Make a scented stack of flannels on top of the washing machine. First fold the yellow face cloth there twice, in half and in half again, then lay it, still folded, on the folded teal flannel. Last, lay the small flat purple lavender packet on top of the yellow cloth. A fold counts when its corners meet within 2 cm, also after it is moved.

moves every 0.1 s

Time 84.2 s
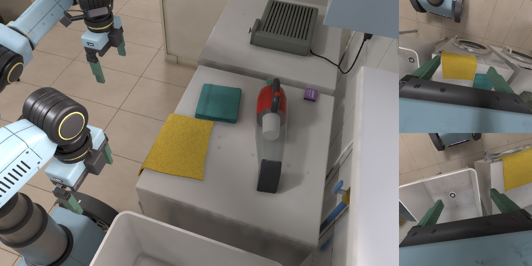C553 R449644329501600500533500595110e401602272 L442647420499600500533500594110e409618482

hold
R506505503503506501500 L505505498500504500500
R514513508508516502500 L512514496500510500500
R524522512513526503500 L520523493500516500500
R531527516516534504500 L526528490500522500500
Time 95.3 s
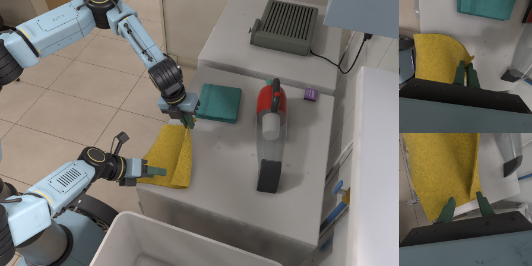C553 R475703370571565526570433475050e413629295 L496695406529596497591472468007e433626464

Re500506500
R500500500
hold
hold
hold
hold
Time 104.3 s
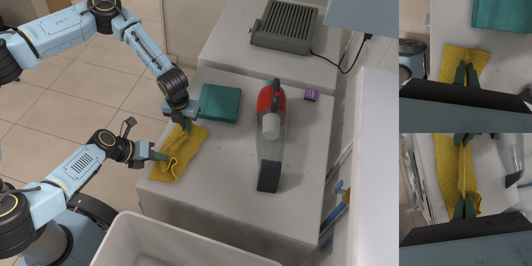C553 R479704384573564524569431476003e413641306 L493709414516599502593485467007e434631463

hold
L500500500
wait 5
R503487498 L503489498
R507473496 L507477496
R511466494 L510471494e504486493
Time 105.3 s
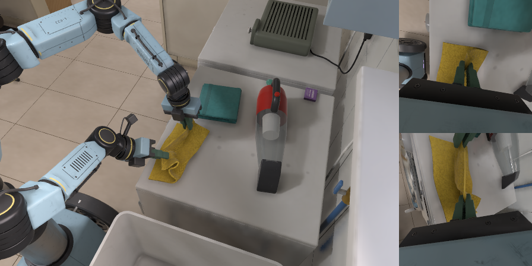C553 R480701383573564524569431476003e413638305 L494705414516599501593485467007e434629463

R514466493 L513470492e506485490
R518467491 L517469491
R523472489 L520472490
R527485488 L524484489
R529497487 L527497487
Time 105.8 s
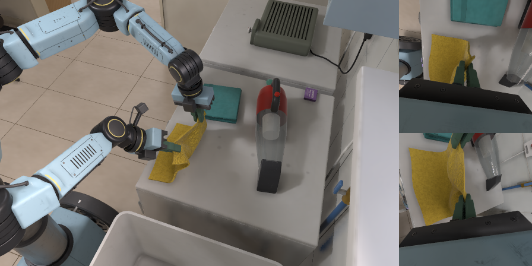C553 R491684378572565524569432476003e413630302 L504689408516599502593485467007e439623455

R528509488 L528508488
R526516489 L526515489
R521519491 L521517491
R516519492 L517517493
R513518493 L514517494
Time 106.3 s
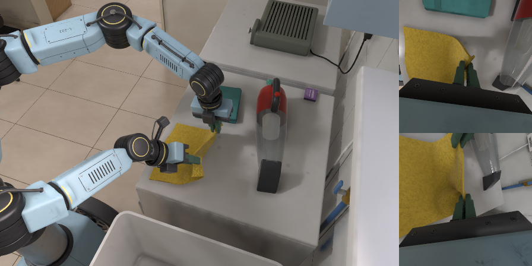C553 R504691372572565524569432476003e413639307 L517697403516599502593486467007e447628441

R511516496 L511515495
R506510498 L506508498
hold
L499500500
hold
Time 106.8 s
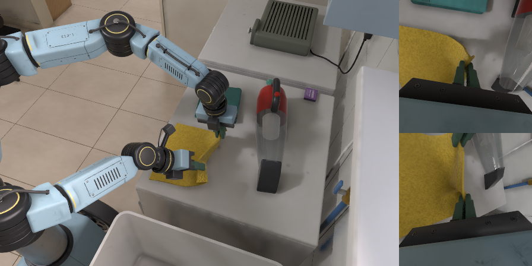C553 R507696371572565524569432476003e412643309 L520701401516599502593485467007e448631437

hold
R491498505 L491497505e496494511
R481496509 L480494510e490489524
R475497512 L473495513
R472501513e501491492 L471499514
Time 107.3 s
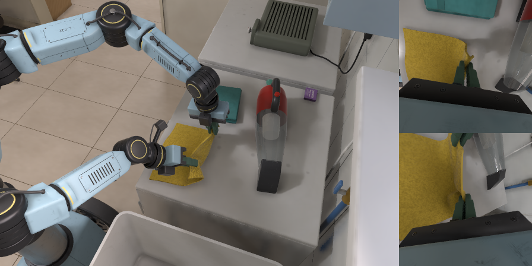C553 R501695373573564524569431476003e413640306 L514699404517599502593485467007e445628446

R471505513e501493495 L471504514
R471507513e500497496 L471508514
R473509512e500501499 L474511512
R477510511 L479511510
R480511509 L482512508
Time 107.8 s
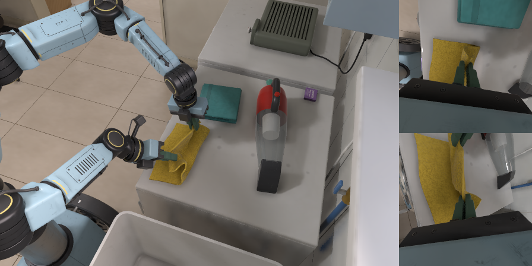C553 R486698380573564524569431476003e413639305 L499703411516599502593485467007e436629460

R482512508 L483513508
R484511507 L485512507
R486509506 L488510506
R492505503 L493506503
R498502501
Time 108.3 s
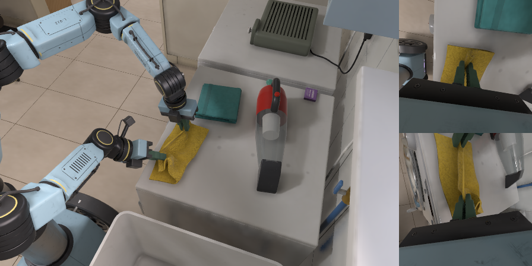C553 R477704384573564524569431476003e413642305 L491709415516599502593485467007e433631465

hold
hold
hold
R507491497502502501500 L507492496
R515483493503503502500 L514484492
R520480490502504502500 L518481490e510491487
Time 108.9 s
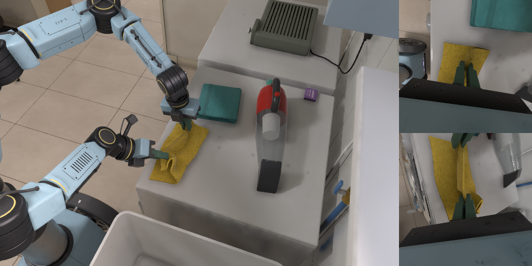C553 R480700383572565524569433473003e413640305 L494705413516599502593485467007e434630463

R522482490502505502500 L520482489e512489483
R524486490503505502500 L523484488
R525491488503504501500 L525489488
R525496488503504501500 L525495488
R523503489502503501500 L522501489
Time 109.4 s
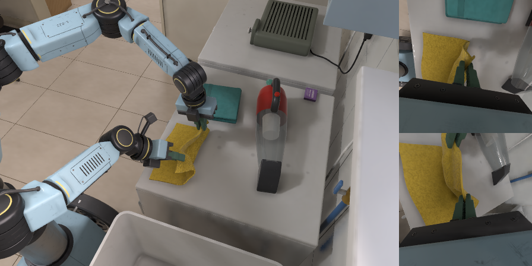C553 R493694377572567521569437464003e413638305 L507699407516599502593486467007e441627452

R521508491501502501500 L520506491
R518511492 L517509492
R515511493501501500500 L515509493
R513510494 L512508494
R508506496 L507505497
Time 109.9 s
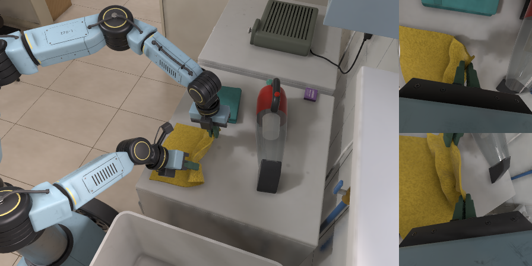C553 R503699372571567520569438462003e412644310 L516703402516599502593486467007e447630442

L502502499
R499499500500501500500
hold
R500500500
hold
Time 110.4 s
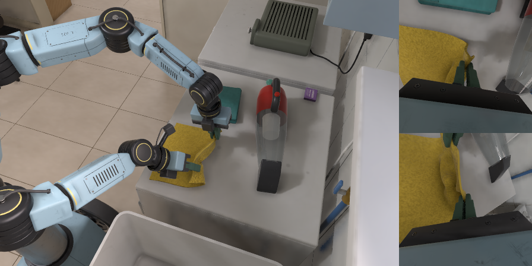C553 R503700372572567520569438461003e412645310 L516703402516599502593485467007e447631441

R499499501 L499499501
R493496504502502501500 L491495505
R486494506503505502500 L483491510
R481496509504507503500 L477493513e487490525
R478501510505508504500 L475499513
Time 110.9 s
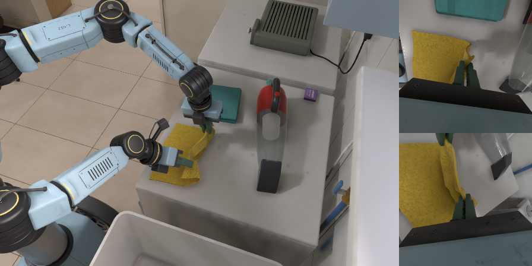C553 R497698375571568518567443453003e412642309 L508700407516599502593485467007e443628449

R478505510506509504500 L474505512
R479508509506509504500 L475508512
R481510508504507504500e500502504 L478509511
R484511507502505503500e499500505 L481509509
R487511506502503502500e499505502 L484510508
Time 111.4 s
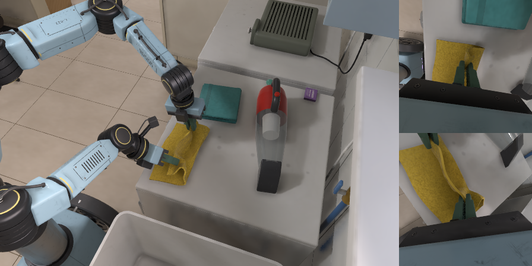C553 R487703380569571514564451441003e412643310 L496705412516599501593485467007e436629460

R488512505502503501500e499507502 L485511507
R488512505502503501500 L486511506
R490510505501502501500 L487509506
R494507502501501501500 L493505504
hold
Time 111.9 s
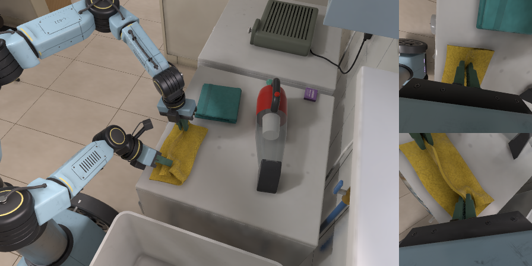C553 R482708382568572514562453437003e412646310 L490709415516599502593485467007e432630465

L500500499
hold
hold
R500500501 L498502501
R499500501500500500510 L497504501500500500509
R500500499500500500508
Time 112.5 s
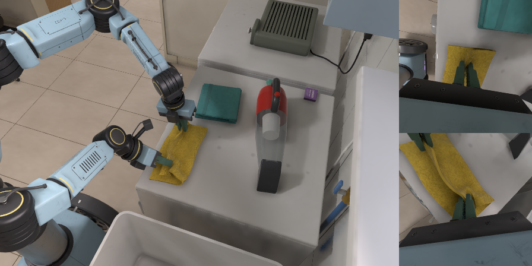C553 R482708382568572514562453437009e412646310 L489710415516599502593485467012e432631466

R502498497500500500513 L499501501500500500518
R504497496 L500500500
R502497497 L500498500500500500507
R492496500 L499489500
R482494502 L498479500500500500507
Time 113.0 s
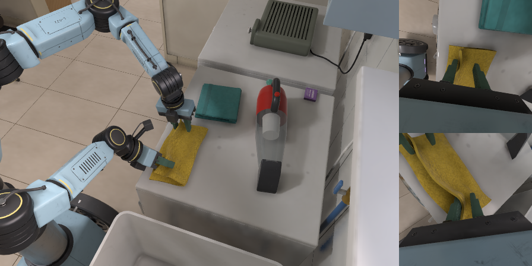C553 R481707381568572514562453437022e412645309 L489708415516599502593485467036e431630466

R478492503 L498475500
R478490502 L498475500
R477482497 L498479500
R477474490 L499484499500499500500
R477468480 L499489495500495500500
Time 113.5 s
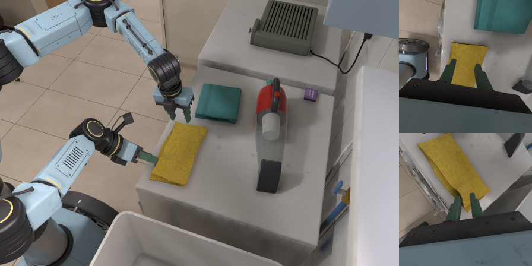C553 R468698380568572514562453437022e413639302 L488696415516599502593485468043e429628468

R476467471 L499493489500490500500e506494493
R475471462 L497499480499482500500e511493487
R474476455 L496503473498474500500e515495482
R474479452e488479452 L495505471498471500500e517497479
R475479452e484479452 L495505471498471500500e517497477
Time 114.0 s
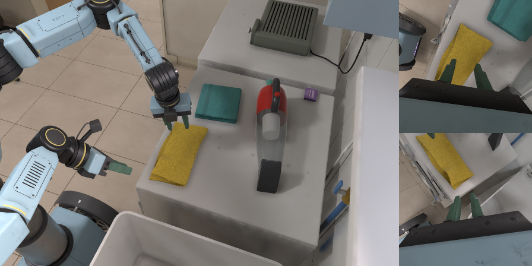C553 R456684361568572514562453437022e410627278 L487695406515599505599485499043e436625460

R475479452e480481452 L495504471498471501500e516496476
R475479452499500503500e476482453 L495503470498470501506
R475481452495498514500e472475457 L495503466498466500500
R476482453491495527500e471471465 L494502463497462500506
R477481455490494535500e475476475 L493502461497461500500
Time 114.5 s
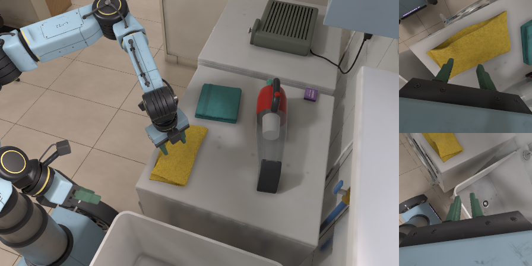C553 R441672333552585510573463443022e396614254 L483697386509599510577487562054e445623445

R477480457490493537500 L494502461497461500504
R479482463491493533500 L495507466498465500500
R483485471493494527500 L496514473498472500500
R491491483496496517500 L498519484498484500500
R497497494 L499520495499494500500
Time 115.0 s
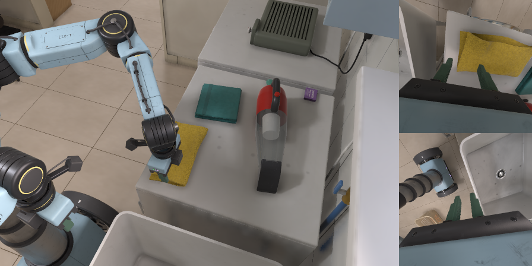C553 R431664315501600500589499454022e392610250 L481703370503599510532489594058e450627430

L500513500e501503497
L500504500
L500500500
hold
L500501501
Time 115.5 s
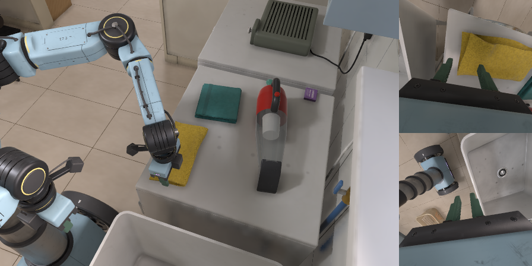C553 R431664315500600500589500454022e392610250 L481706370503599510531489595058e450628429

L500509502
L501519504
L501521504
L500517503
L500512501
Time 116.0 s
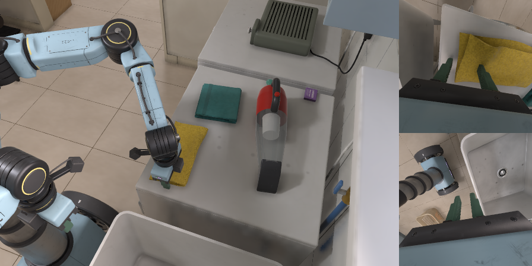C553 R431664315500600500589500454022e392610250 L481714371503599510531489595058e451632429

L500509500500500500485
L501508503
L503505509501500500479
L503504511
L502504508500500500490
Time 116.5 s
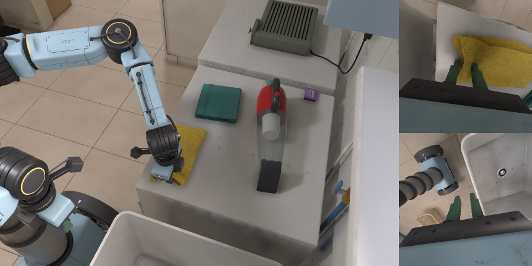C553 R430664315500600500589500454022e392610250 L481715373503599510531490595028e450632430

L502504508501500500490
L502504507500500501490
L502503509500500501491
L502504508500500500493
L501504506500500500494
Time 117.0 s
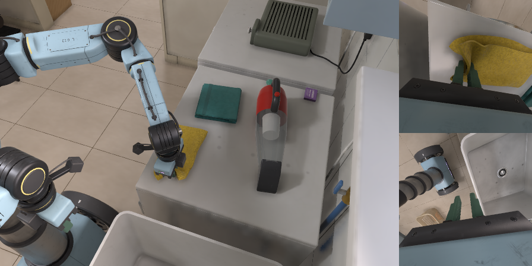C553 R430664315500600500589500454022e392610250 L482714376503599510531490594010e450632433

L500504504500500501495
L500504503500500501495
L500504502501500500495
hold
hold
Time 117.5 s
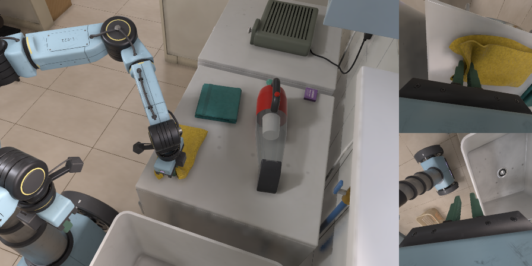C553 R430664315500600500589500454022e392610250 L483714377504599510531489594010e450632433

L501491505492500503500
L502482509483500506500
L503477515479500508500
L504475518478501508500
L506475522479501507500
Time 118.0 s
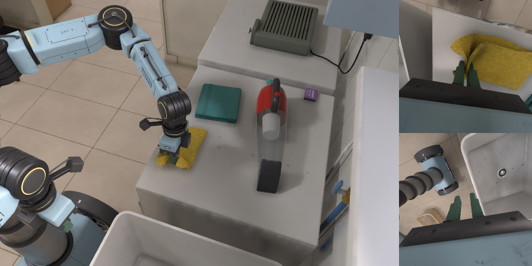C553 R431664315500600500589500454022e392610250 L484705382493598482531519593008e443633449

L508480528481501506500
L509488532484501506500
L509495533487501505500
L509503531490501503500
L508510529493500502500e495505507
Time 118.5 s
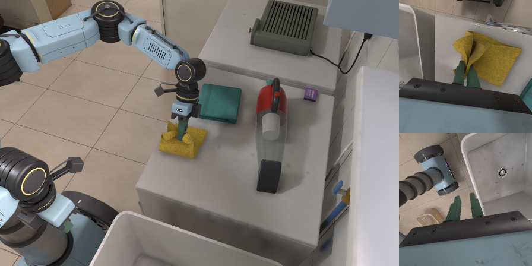C553 R431664315500600500589500454022e392610250 L489700399484588456529547583008e435637462

L506515524496500501500
L505516518
R500500500 L504516514
L504514511
L502508506
